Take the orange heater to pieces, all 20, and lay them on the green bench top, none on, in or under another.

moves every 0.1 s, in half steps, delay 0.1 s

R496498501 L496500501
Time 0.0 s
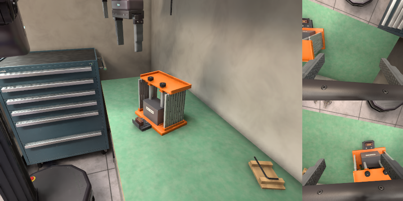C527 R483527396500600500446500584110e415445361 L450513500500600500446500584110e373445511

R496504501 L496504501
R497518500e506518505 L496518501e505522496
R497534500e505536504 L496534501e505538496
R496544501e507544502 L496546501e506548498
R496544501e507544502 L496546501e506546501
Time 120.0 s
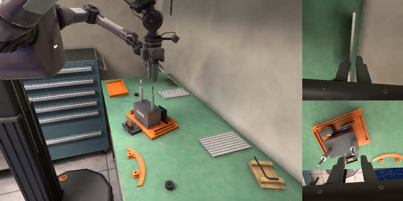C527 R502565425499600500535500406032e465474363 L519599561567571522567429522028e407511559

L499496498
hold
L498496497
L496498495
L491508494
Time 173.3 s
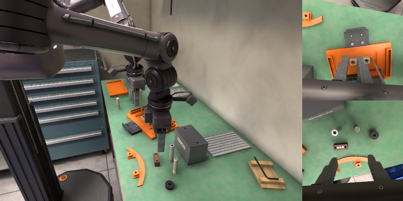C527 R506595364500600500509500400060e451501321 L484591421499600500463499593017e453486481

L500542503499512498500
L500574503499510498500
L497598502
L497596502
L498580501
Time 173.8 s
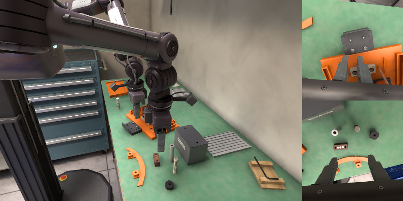C527 R506595364500600500509500400060e451501321 L484612421500600500469500595017e456498476

L497552502
L496528501499502498483
L497510502
L497502502500500500500
hold
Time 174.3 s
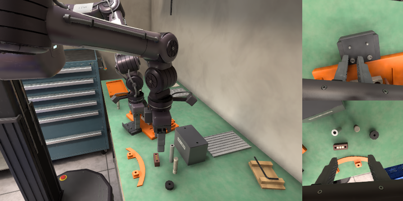C527 R506595364500600500509500400060e451501321 L484620421500600500470500595017e457503475

hold
hold
L498498501500492500500
L498498501500454500500
L498498501500414500500
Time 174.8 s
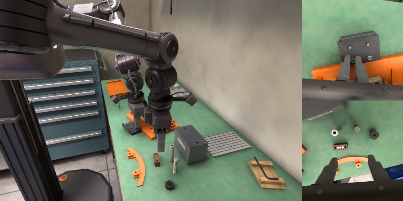C527 R506595364500600500509500400060e451501321 L484620421500600500456500590009e457505475

L498498501499396498500e508554531
L498498501499394498500
L498498501500394500500
L498498501500394500500
L498498501500394500500
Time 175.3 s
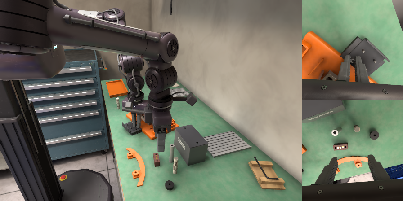C527 R506595364500600500509500400060e451502321 L484620421500600500401500511009e458516482

L498498501499394498500e499526506
L498498501499394498500
L498498501499394498500
L498498501500394500500
L498498501500400500510
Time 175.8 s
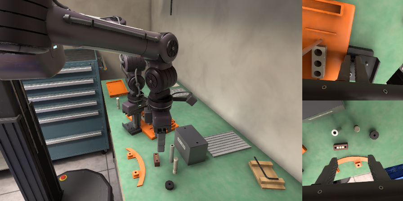C527 R506595364500600500509500400060e451501321 L484620421500600500438500421009e457524485

L498498501500438500509
hold
L496500501500498500500
L496500501500508500500
L497498502499546498500
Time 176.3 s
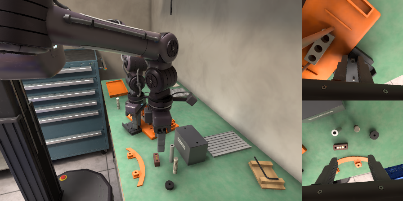C527 R506595364500600500509500400060e451501321 L484620421500600500460500408018e457526485

L497498502499586498500
L497498502500602500500
L496498501500606500500
L498498501500608500500
L498498501500608500500
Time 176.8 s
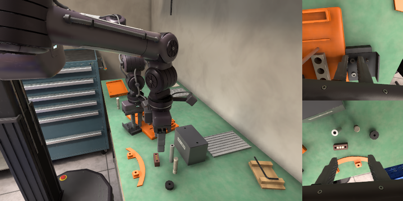C527 R506595364500600500509500400060e451501321 L484620421500600500403500477018e458519483

L497498502500606500500
L497498502500606500500
L498498501500606500500
L498498501498606501500
L497498502498606501500
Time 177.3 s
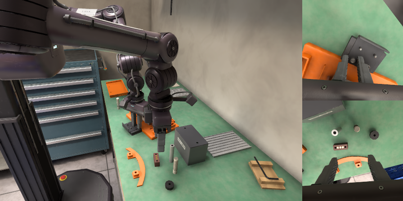C527 R506595364500600500509500400060e451501321 L484620421500600500429500570018e458510479

L497498502500600500482
L498498501500562500500
L498498501
L497498502500502500500
hold
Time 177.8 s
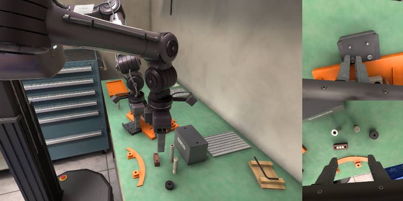C527 R506595364500600500509500400060e451501321 L484620421500600500470500595009e457505476

hold
L497498502500492500500
L497498502500454500500
L497498502500414500500
L498498501499396498500
